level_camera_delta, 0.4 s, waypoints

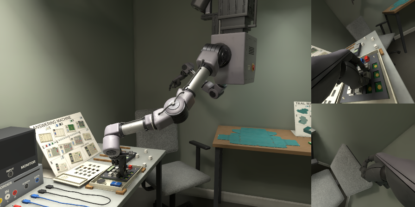R 179 174 2008, 0 100 0, -83 0 56, 0, tips 33 78 94, 26 110 121, 5 40 64, -11 37 59, -27 36 54. L -168 503 1128, 5 99 16, -3 16 -99, 5, tips 15 -32 125, 22 -61 126, 5 -45 66, -12 -41 59, -27 -39 54. Base. Camera 543, 0 14 99, 100 1 0

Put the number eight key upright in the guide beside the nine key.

R500500500t500500500i500500500m500500500r500500500l500500500 L499500500500500500509t500506500i500494500m500501508r500501507l500501506 B500500500
